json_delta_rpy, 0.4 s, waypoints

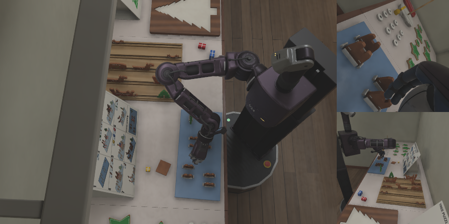R 393 -36 94, 24 -20 -95, 68 73 2, 19, tips 12 24 104, 19 55 105, 5 55 105, -8 34 56, -18 33 50. Base. Camera 702 163 1485, -23 -29 -93, -80 60 0

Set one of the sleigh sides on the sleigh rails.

{"arm": {"position": {"x": -3.6, "y": -158.7, "z": 13.7}, "rotation": {"roll": -1.4, "pitch": -1.3, "yaw": 1.5}, "grip": 0.24, "thumb": {"thumb_x": 0.0, "thumb_y": -0.1, "thumb_z": 0.0}, "middle": {"middle_x": 0.0, "middle_y": 0.6, "middle_z": 0.0}, "little": {"little_x": 0.2, "little_y": 0.0, "little_z": 0.1}}, "base": {"forward": 0.0, "left": 0.1, "turn_left": 0.0}}
